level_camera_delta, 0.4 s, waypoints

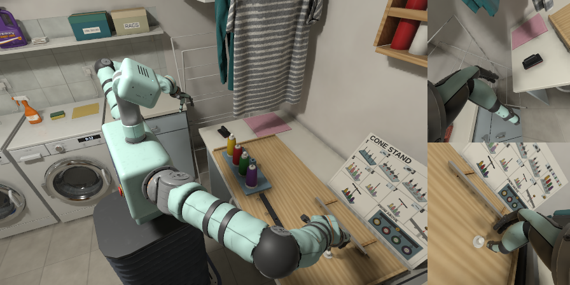R 369 786 418, 0 100 0, 95 0 31, 26, tips 13 20 104, 19 58 106, 5 59 105. L -193 634 1180, 0 100 0, -63 0 -77, 81, tips 13 10 103, 18 -89 104, 3 -90 105. Base. Camera 861, -3 60 80, 100 6 0

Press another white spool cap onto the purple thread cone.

R499503501500501500499t499500500i500500500m500500500 L500500500501500499500t500500500 B500500499
